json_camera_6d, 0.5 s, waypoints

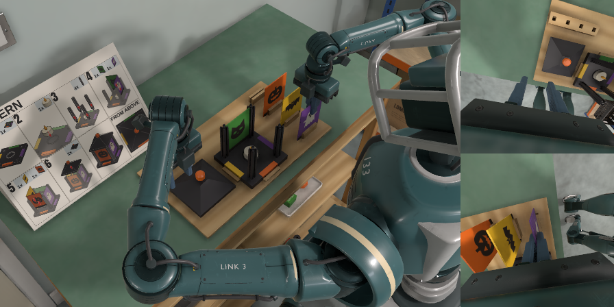R 222 -122 1289, 2 61 79, 71 55 -44, 3. L -114 50 1051, 1 61 79, 71 -56 43, 40. Base. Camera 1050, -1 -61 -79
{"right": {"position": [0.222, -0.122, 1.289], "rotation": [0.701, -0.569, 0.430, 0.713, 0.546, -0.440], "gripper": 0.003}, "left": {"position": [-0.114, 0.050, 1.051], "rotation": [-0.709, -0.555, 0.435, 0.705, -0.564, 0.430], "gripper": 0.040}, "base": [0.000, 0.000, 0.000]}

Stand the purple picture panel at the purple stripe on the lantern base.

{"right": {"position": [0.221, -0.148, 1.256], "rotation": [0.676, -0.587, 0.445, 0.737, 0.527, -0.424], "gripper": 0.000}, "left": {"position": [-0.114, 0.050, 1.051], "rotation": [-0.709, -0.554, 0.436, 0.705, -0.564, 0.430], "gripper": 0.040}, "base": [0.000, 0.000, 0.000]}
